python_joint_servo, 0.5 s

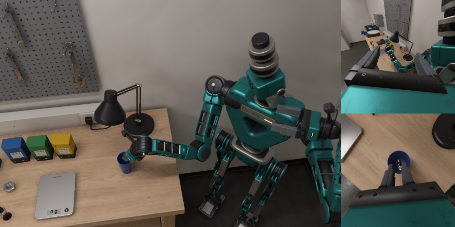R joints 45 -15 30 95 118 101 38, 481 -412 139, 4 -52 -85, -100 -7 0, 22. L joints 80 35 0 129 -71 81 15, 255 103 571, 23 -97 -12, -96 -21 -19, 94. Torso joints 271. Camera 971 207 1346, -51 -39 -76, -60 80 0
right.servo_j([0.779, -0.258, 0.532, 1.663, 2.064, 1.771, 0.660])
right.gripper.move(0.022)
left.servo_j([1.388, 0.602, 0.004, 2.245, -1.244, 1.420, 0.267])
left.gripper.move(0.094)
torso.move(0.271)

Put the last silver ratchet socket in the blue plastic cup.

right.servo_j([0.772, -0.268, 0.511, 1.671, 2.041, 1.767, 0.666])
left.servo_j([1.388, 0.602, 0.003, 2.246, -1.245, 1.420, 0.267])
